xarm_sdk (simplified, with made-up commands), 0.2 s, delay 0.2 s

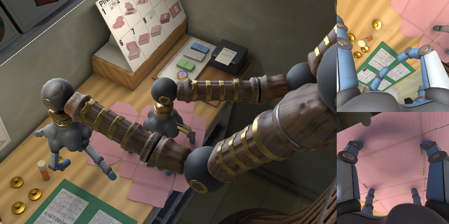R 539 28 818, 0 0 -100, 72 69 0, 195, tips 0 -111 179, 110 0 179, 0 111 178, -112 2 179. L 692 293 950, 0 0 -100, 1 -100 0, 40, tips 0 30 163, 144 0 160, 0 -30 163, -146 0 157. Base. Camera 122 736 1983, 32 -56 -77, -85 -53 4
right.set_servo_cartesian([539.3, 27.6, 817.6, 179.9, -0.1, 133.6])
right.set_gripper_position(850)
right.move_thumb(0.0, -110.7, 178.6)
right.move_index(109.9, -0.2, 179.0)
right.move_middle(-0.2, 110.7, 178.3)
right.move_ring(-111.6, 1.7, 178.5)
left.set_servo_cartesian([692.4, 292.9, 950.1, -179.9, 0.0, 0.4])
left.set_gripper_position(174)
left.move_thumb(0.0, 29.9, 163.0)
left.move_index(143.8, 0.0, 159.6)
left.move_middle(0.0, -29.8, 162.9)
left.move_ring(-146.4, 0.0, 157.0)
base.move(0.0, 0.0, 0.0)

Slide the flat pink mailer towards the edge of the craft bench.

right.set_servo_cartesian([527.6, 29.7, 812.8, 180.0, -0.1, 130.2])
right.move_thumb(0.0, -109.6, 178.6)
right.move_index(110.3, 0.5, 178.9)
right.move_middle(0.0, 109.3, 179.1)
right.move_ring(-108.5, -1.4, 179.4)
left.set_servo_cartesian([692.0, 293.0, 950.3, -179.9, 0.0, 0.4])
left.set_gripper_position(173)
left.move_thumb(0.0, 29.9, 162.7)
left.move_index(146.5, 0.0, 157.0)
left.move_middle(0.0, -30.2, 162.9)
left.move_ring(-145.8, 0.0, 157.1)
base.move(0.1, 0.0, 0.0)
